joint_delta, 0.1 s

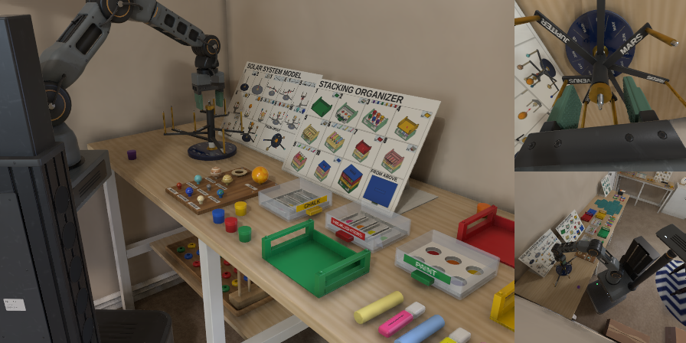R joints 43 38 82 0 60 106, 451 -359 933, 0 0 -100, -52 85 0, 59. Torso joints 469. Base. Camera -1048 -607 1285, 93 6 -37, 5 -100 -2

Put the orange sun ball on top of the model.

R500498498500504501500 B500500500
